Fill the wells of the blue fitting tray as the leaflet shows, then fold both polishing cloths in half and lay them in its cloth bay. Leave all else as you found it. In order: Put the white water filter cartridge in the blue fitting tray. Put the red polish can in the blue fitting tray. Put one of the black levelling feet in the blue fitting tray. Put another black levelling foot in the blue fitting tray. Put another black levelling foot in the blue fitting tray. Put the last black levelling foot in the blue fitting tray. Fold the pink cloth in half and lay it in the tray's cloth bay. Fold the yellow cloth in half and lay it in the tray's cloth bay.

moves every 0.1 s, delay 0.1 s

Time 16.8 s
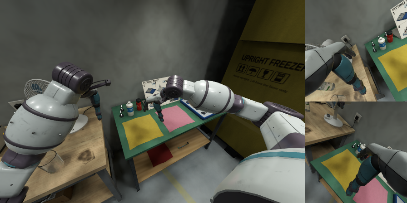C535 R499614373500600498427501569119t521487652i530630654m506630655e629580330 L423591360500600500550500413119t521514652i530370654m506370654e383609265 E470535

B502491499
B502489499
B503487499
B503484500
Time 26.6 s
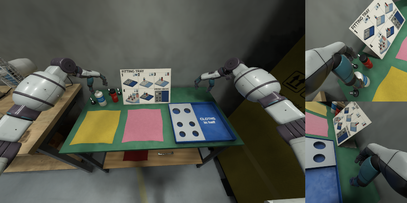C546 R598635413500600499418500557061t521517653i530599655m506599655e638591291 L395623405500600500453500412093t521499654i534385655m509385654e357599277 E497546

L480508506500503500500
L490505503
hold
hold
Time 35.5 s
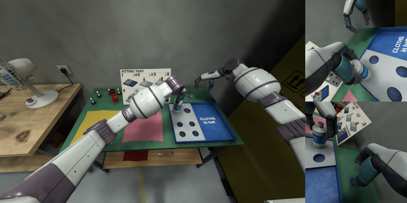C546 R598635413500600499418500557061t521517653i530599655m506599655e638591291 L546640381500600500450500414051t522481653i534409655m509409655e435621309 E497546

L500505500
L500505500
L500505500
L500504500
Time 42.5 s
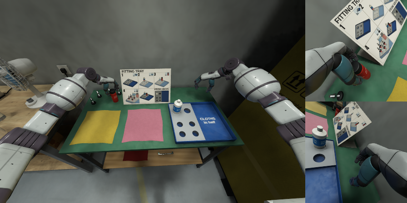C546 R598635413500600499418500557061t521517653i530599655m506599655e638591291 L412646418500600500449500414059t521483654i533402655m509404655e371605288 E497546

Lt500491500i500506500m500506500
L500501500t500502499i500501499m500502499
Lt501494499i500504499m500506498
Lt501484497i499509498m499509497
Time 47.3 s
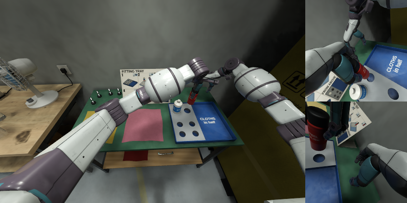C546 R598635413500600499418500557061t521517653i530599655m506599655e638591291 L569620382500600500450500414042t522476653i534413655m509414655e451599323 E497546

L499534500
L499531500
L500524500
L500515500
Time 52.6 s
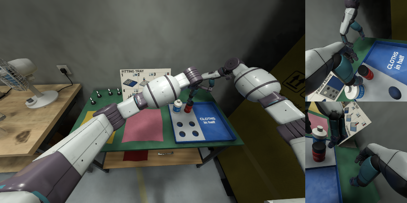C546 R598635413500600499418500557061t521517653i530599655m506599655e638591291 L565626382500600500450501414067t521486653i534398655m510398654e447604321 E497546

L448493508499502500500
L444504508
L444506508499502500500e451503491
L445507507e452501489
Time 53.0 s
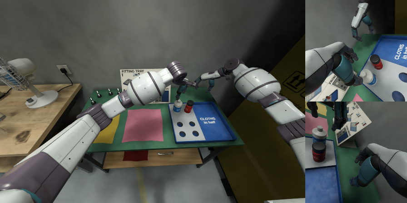C546 R598635412500600499418500557061t521517653i530599655m506599655e638591291 L544623385500600500447500415067t521486653i534398655m510398654e431604320 E497546

L444507508e453501487
L444507508499501500500
L444508508499502501500
L445507508500502501500
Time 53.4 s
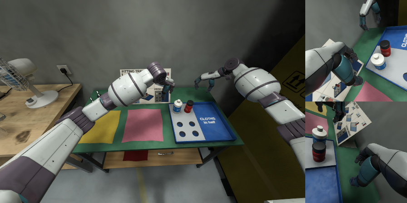C546 R598635413500600499418500557061t521517653i530599655m506599655e638591291 L521626389500600500446500416067t521486653i534398655m510398654e411604315 E497546

L445506508500502500500
L445508507e459496481
L445507507499502500500
L445506507
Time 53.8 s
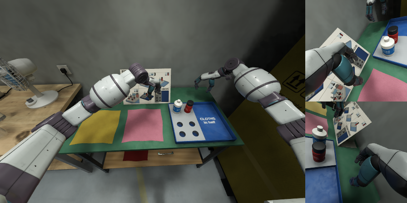C546 R598635413500600499418500557061t521517653i530599655m506599655e638591291 L498629392500600500444500417067t521486653i534398655m510398654e394604307 E497546

L445507508500501500500
L445507508500501500500
L445507508500502500500
L445506508500502500500
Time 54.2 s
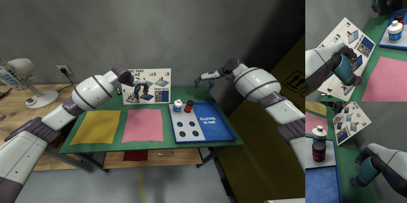C546 R598635413500600499418500557061t521517653i530599655m506599655e638591291 L475631395500600500442500419067t521486653i534398655m510398654e379602299 E497546

L445508507e472490481
L445507507499501500500
L445506508500502500500
L445506508
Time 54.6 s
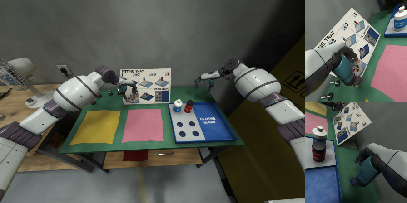C546 R598635412500600499418500557061t521517653i530599655m506599655e638591291 L451634398500600500440500420067t521486653i534398655m510398654e367598290 E497546

L445507508500501500500
L445507507500501500500
L445508507500502501500
L445507508
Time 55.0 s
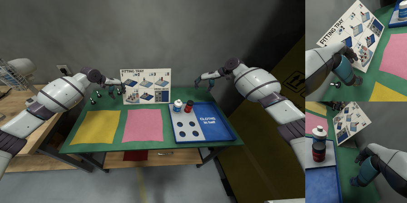C546 R598635412500600499418500557061t521517653i530599655m506599655e638591291 L428637401500600500438500422067t521486653i534398655m510398654e360596283 E497546

L445506508500501500500e489490491
L446507507500501500500
L445505508500502500500
L445508507
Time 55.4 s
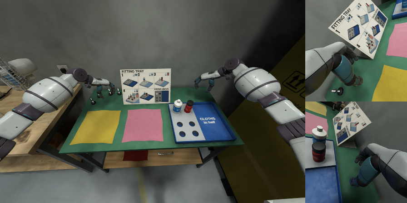C546 R598635413500600500418500557061t521517653i530599655m506599655e638591291 L405640405500600500436500423067t521486653i534398655m510398654e355593279 E497546

L445507508500501501500
L445506507500501501500
L447506507500502501500
L452506507
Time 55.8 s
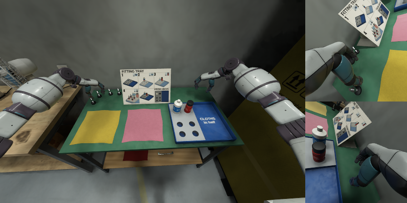C546 R598635413500600499418500557061t521517653i530599655m506599655e638591291 L382643408500600500434500425067t521486653i534398655m510398654e354591279 E497546

L459505506500501501500e502493508
L469504504
L478502503
L489502501
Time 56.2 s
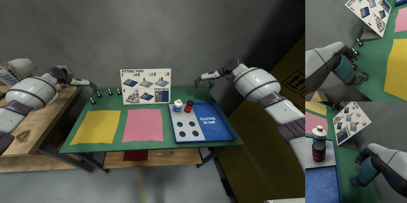C546 R598635413500600499418500557061t521517653i530599655m506599655e638591291 L366645410500600500433500426067t521486653i534398655m510398654e355589282 E497546

L496501500500500500500
L500500500
hold
L500501500t500498500i500501499m500502500
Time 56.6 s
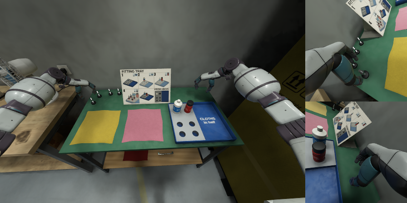C546 R598635413500600499418500557061t521517653i530599655m506599655e638591291 L364645410500600500433500426067t521486653i534398655m510398654e355589283 E497546

L499510501t500495500i500505499m500505500
L499520501t500491500i500508500m500508500
L500528501t500489500i500510500m500510500
L500529500t500489500i500511500m500511500
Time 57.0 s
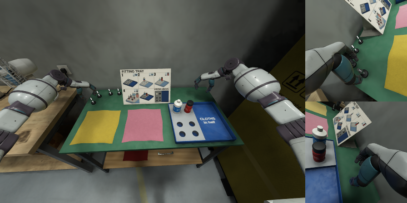C546 R598635413500600499418500557061t521517653i530599655m506599655e638591291 L364650411500600500433500426055t521479653i534404655m510404654e357590283 E497546

L500525500500501501500t500490500i500511500m500511500
L500517500t500491500i500511500m500511500
L501509500t500491500i500511500m500511500
Lt500490500i500511500m500511500
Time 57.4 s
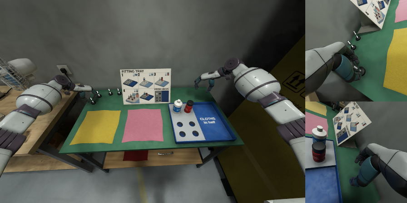C546 R598635413500600499418500557061t521517653i530599655m506599655e638591291 L364660411500600500432500426029t522467653i534418655m510418654e360594284 E497546

Lt500490500i500505500m500505500
Lt500494500i500505500m500505500
Lt500499499i499502499m499502499
Lt501493497i499505498m499505497
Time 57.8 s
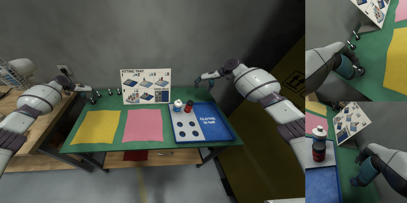C546 R598635413500600499418500557061t521517653i530599655m506599655e638591291 L364660411499600500432499426014t522460654i534426655m510426655e360595284 E497546

Lt501486495i498507497m499507496
Lt501484495i499507498
Lt501484495i499508498m500507498
L500499500
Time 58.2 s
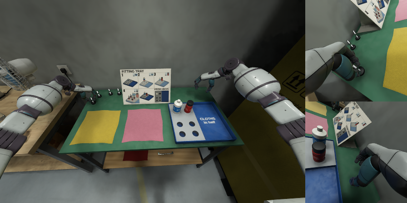C546 R598635413500600499418500557061t521517653i530599655m506599655e638591291 L364660411499600500432499426012t522459653i534427654m509427653e360595284 E497546

hold
Li498508497
L500498500
L500488500
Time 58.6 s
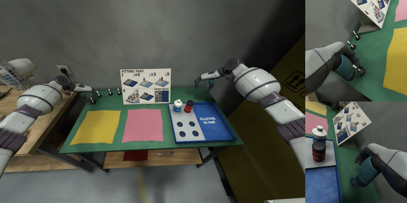C546 R598635413500600499418500557061t521517653i530599655m506599655e638591291 L364660411499600500432499426011t521459652i534427654m509427654e360595284 E497546

L504478498
L519476491e485492486
L535483483
L545490478500501500500
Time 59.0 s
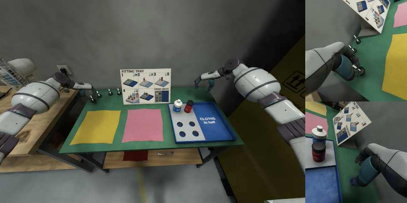C546 R598635413500600499418500557061t521517653i530599655m506599655e638591291 L369652408499600500432499426011t521459652i534427654m509428654e357592281 E497546

L549494477500502499500
L550498476
L551499476500502499500
L551498476500502499500e494501488
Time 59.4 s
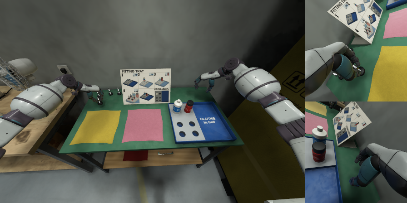C546 R598635413500600499418500557061t521517653i530599655m506599655e638591291 L390650399499600500431499427011t521459652i534427654m509427654e351593272 E497546

L551497476499502499500e495500491
L551497477499502499500
L550499476
L550498476500502499500
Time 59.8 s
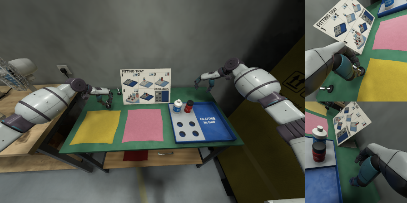C546 R598635412500600499418500557061t521517653i530599655m506599655e638591291 L411649388499600500429499429011t521459652i534427654m509427654e349594268 E497546

L550497476500502499500
L550497477500502499500
L550497478
L551499479500502500500
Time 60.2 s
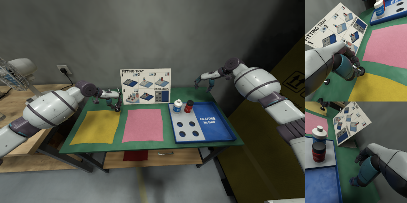C546 R598635413500600499418500557061t521517653i530599655m506599655e638591291 L432648379499600500428500431011t521459652i534427654m509427654e350597267 E497546

L552498480e512509510
L552497481499502499500e514510513
L553497482e517513515
L553499483499502499500
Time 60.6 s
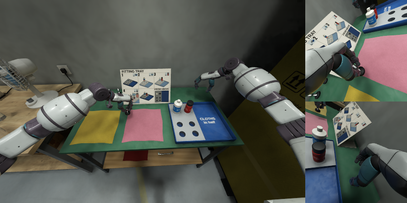C546 R598635413500600499418500557061t521517653i530599655m506599655e638590291 L453647370499600500426499433011t521459652i534427654m509427654e355601271 E497546

L554497485
L554497486500502500500
L554498487500502500500
L554497488
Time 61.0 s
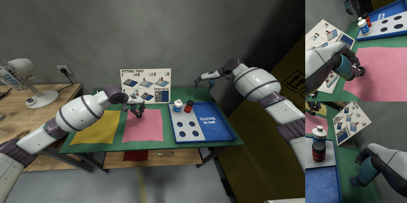C546 R598635413500600499418500557061t521517653i530599655m506599655e638591291 L476647364500600499424499434011t521459652i534427654m509427654e365608278 E497546

L554497490501502500500
L555498491
L555498492500502500500e539511524
L555497493e540509524
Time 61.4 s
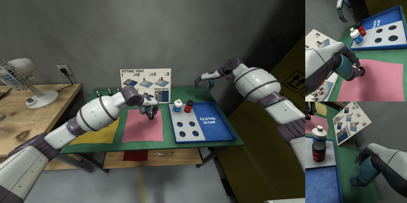C546 R598635413500600499418500557061t521517653i530599655m506599655e638591291 L499646359499600500423500436011t521459652i534427654m509427654e379615288 E497546

L555497494
L555498493500502499500
L555497493
L555497493501502500500
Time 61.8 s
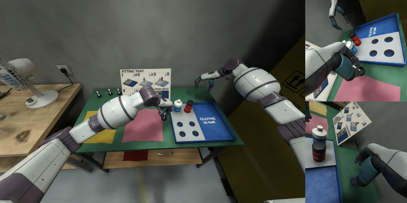C546 R598635413500600499418500557061t521517653i530599655m506599655e638591291 L522645357500600499421499438011t521459652i534427654m509427654e397620297 E497546

L556498493
L555497493501502500500
L555497493e547500515
L555497493500502499500e547498514
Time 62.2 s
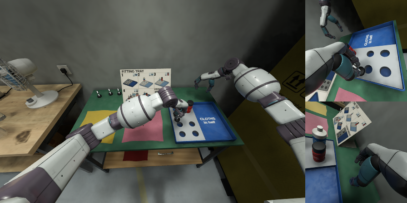C546 R598635413500600499418500557061t521517653i530599655m506599655e638591291 L545644354499600500420499440011t521459652i534427654m509427654e417622304 E497546

L553499493
L547501494
L539505495501501500500
L523510497
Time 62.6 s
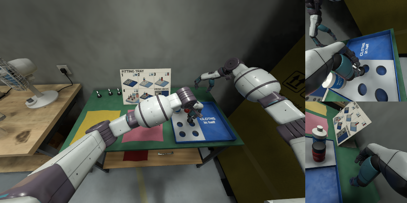C546 R598635413500600499418500557061t521517653i530599655m506599655e638591291 L566644351499600499419499441011t521459652i534427654m509427654e437622308 E497546

L509514499
L501511500
hold
hold
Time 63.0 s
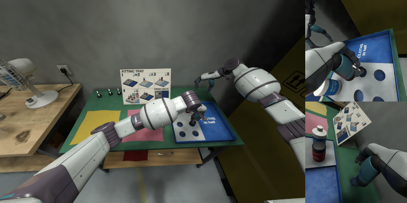C546 R598635413500600499418500557061t521517653i530599655m506599655e638591291 L571649351499600500419499442011t521459652i534427654m509427654e442623308 E497546

hold
hold
L499502499
L498503499
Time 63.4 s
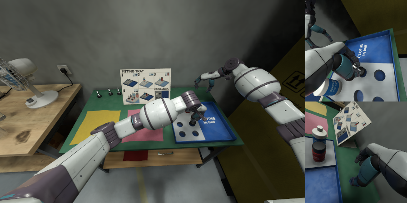C546 R598635413500600499418500557061t521517653i530599655m506599655e638591291 L570649351499600500419500442011t521459652i534427654m509427654e442623308 E497546

L499505499
L500505500
L500506500
L500506500t501486496m499508496
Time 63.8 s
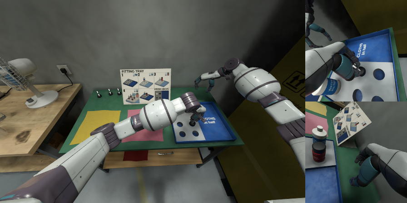C546 R598635413500600499418500557061t521517653i530599655m506599655e638591291 L570651350499600500419500442011t521459652i534427654m509427654e442624307 E497546

L500506500
L500505500
L500505500
L500505500
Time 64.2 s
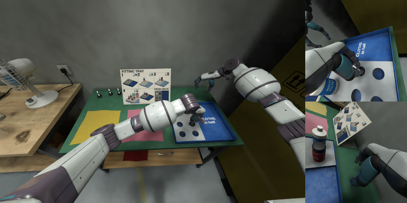C546 R598635413500600499418500557061t521517653i530599655m506599655e638591291 L570653350500600500419500442011t521459653i534427654m509428654e441625306 E497546

L500505500
L500505500
L500506500
L500506500
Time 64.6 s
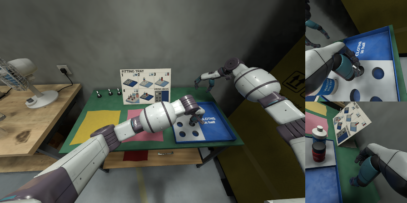C546 R598635413500600499418500557061t521517653i530599655m506599655e638591291 L570656350499600500419500442011t521459653i534427654m509428654e441626305 E497546

L500505499
L500505499
L500506500
L500506500
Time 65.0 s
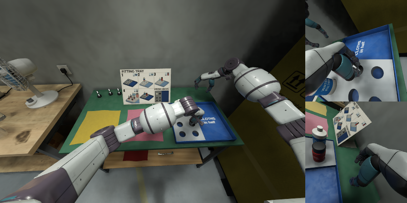C546 R598635413500600499418500557061t521517653i530599655m506599655e638591291 L570658350500600500419500442011t521459653i534427654m509428654e441627304 E497546

hold
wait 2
Lt500493498i499504499m500503499
Lt499500500i500501500m500501500
Lt500501500i500499500m500499500
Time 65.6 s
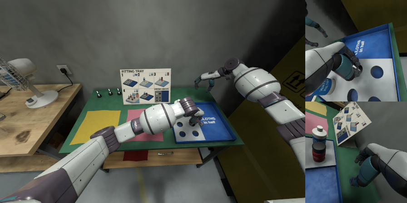C546 R598635413500600499418500557061t521517653i530599655m506599655e638591291 L570659350500600500419500442011t521459653i534427654m509428654e441627304 E497546

hold
Lt500500499i500499500m500499500
Lt500501500i500499500m500499500
Lt500504500i500494500m500494500
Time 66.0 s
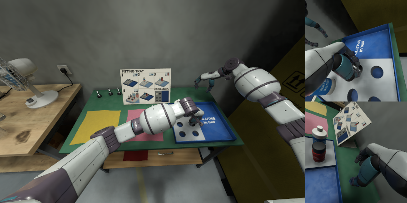C546 R598635413500600499418500557061t521517653i530599655m506599655e638591291 L570659350500600500419500442015t521462653i534426654m509427654e441627304 E497546

Lt500509500i500488500m500488500
Lt501512500i500487500m500486500
Lt500512500i500488500m500487500
Li500492500m500491500
